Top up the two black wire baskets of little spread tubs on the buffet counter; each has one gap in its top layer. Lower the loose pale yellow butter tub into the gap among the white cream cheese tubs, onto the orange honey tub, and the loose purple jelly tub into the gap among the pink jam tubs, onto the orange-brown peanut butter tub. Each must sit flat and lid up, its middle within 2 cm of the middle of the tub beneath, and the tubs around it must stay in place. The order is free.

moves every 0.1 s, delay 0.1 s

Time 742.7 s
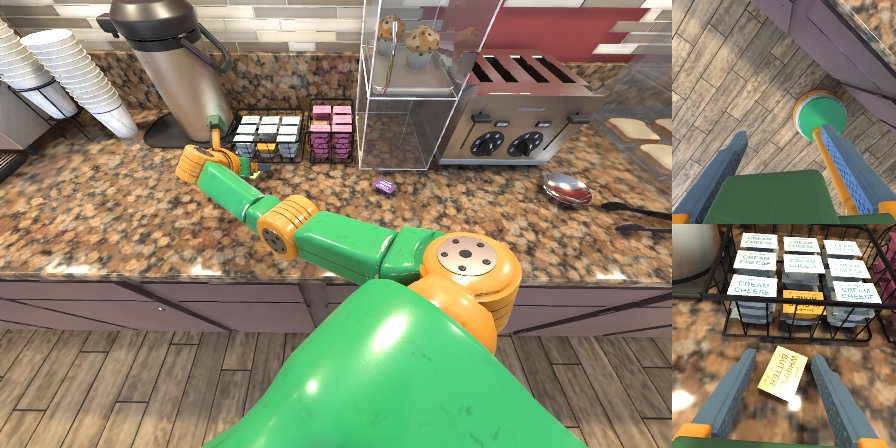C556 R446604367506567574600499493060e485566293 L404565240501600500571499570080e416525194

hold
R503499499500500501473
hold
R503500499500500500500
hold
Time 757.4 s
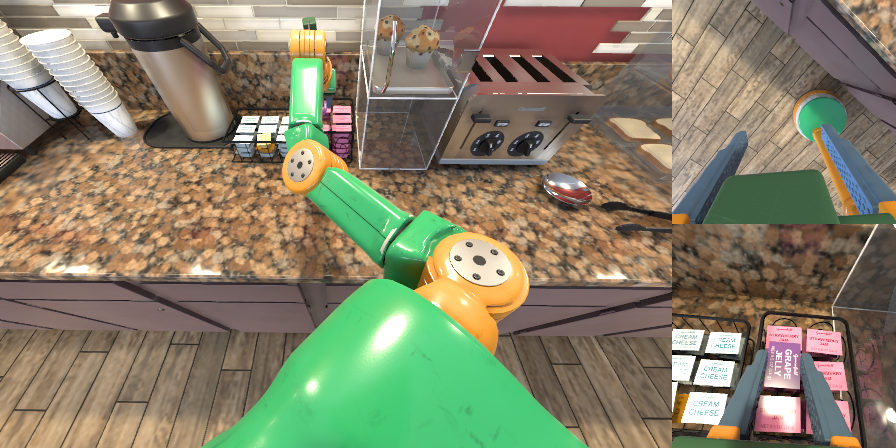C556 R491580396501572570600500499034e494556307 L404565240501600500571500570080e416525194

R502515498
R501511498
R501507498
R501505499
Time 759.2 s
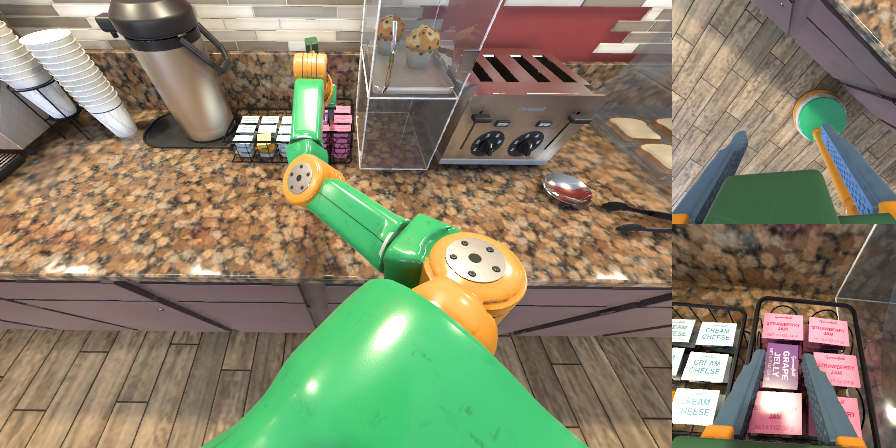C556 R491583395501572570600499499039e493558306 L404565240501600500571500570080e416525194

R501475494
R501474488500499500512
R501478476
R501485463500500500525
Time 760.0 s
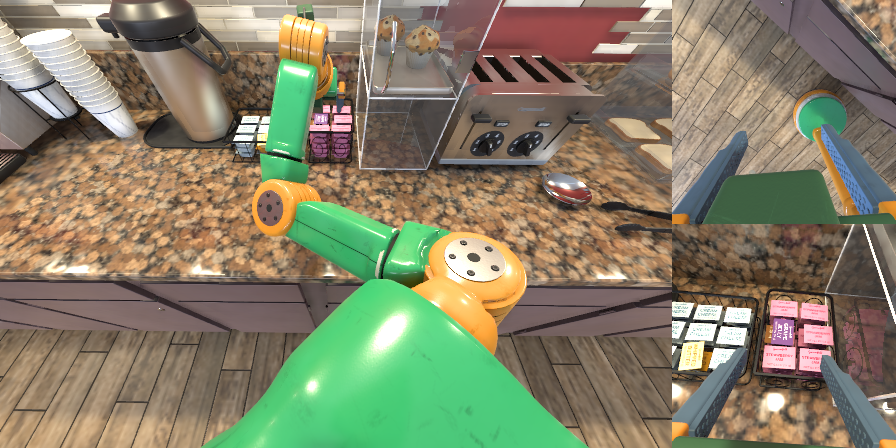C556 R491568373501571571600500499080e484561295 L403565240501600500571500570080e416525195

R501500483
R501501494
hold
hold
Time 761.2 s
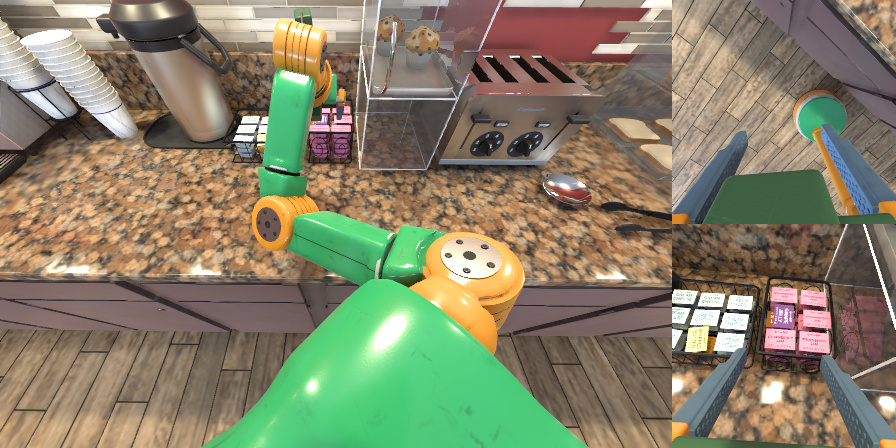C556 R491569368501572570600499499080e484563293 L403565240501600500571499570080e416525194

done
